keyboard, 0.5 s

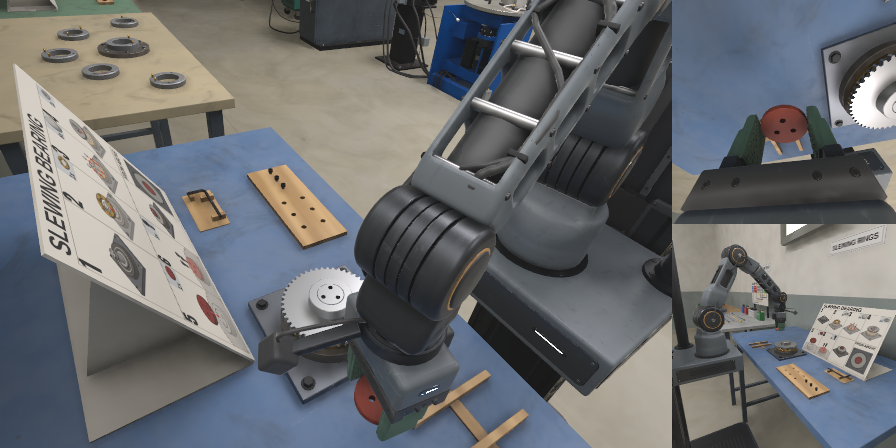R 75 371 199, 0 100 -1, -40 1 91, 53. Base. Camera 482, 5 63 77, 100 -8 0

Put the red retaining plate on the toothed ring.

> a31 r1 w99 q6 x10
